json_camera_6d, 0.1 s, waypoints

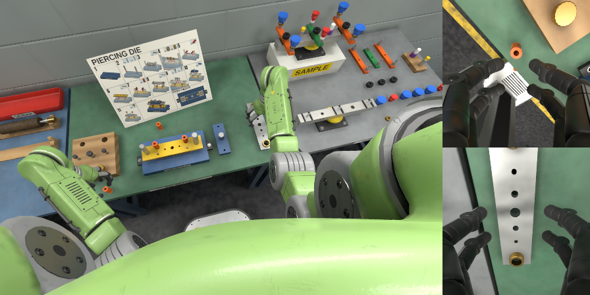R 169 -121 896, 0 39 92, -98 20 -9, 68, tips 19 -43 147, 18 42 147, -18 42 146, -18 -43 147. L -429 141 737, 0 39 92, 44 -83 35, 29, tips 18 23 147, 18 -22 147, -18 -23 146, -18 23 146. Base. Head -13 67. Camera 833, 0 -39 -92
{"right": {"position": [0.169, -0.121, 0.896], "rotation": [0.217, 0.900, -0.378, -0.976, 0.199, -0.086], "gripper": 0.068, "thumb": [0.019, -0.043, 0.147], "index": [0.018, 0.042, 0.147], "middle": [-0.018, 0.042, 0.146], "ring": [-0.018, -0.043, 0.147]}, "left": {"position": [-0.429, 0.141, 0.737], "rotation": [-0.897, -0.406, 0.174, 0.442, -0.826, 0.349], "gripper": 0.029, "thumb": [0.018, 0.023, 0.147], "index": [0.018, -0.022, 0.147], "middle": [-0.018, -0.023, 0.146], "ring": [-0.018, 0.023, 0.146]}, "base": [0.000, 0.000, 0.000], "head": [-0.234, 1.171]}

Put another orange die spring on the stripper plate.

{"right": {"position": [0.170, -0.117, 0.903], "rotation": [0.217, 0.901, -0.376, -0.976, 0.200, -0.085], "gripper": 0.069, "thumb": [0.019, -0.043, 0.147], "index": [0.018, 0.042, 0.147], "middle": [-0.018, 0.043, 0.147], "ring": [-0.018, -0.043, 0.147]}, "left": {"position": [-0.430, 0.150, 0.756], "rotation": [-0.904, -0.393, 0.168, 0.428, -0.833, 0.350], "gripper": 0.029, "thumb": [0.018, 0.022, 0.146], "index": [0.018, -0.022, 0.147], "middle": [-0.018, -0.023, 0.146], "ring": [-0.018, 0.023, 0.146]}, "base": [0.000, 0.000, 0.000], "head": [-0.234, 1.170]}
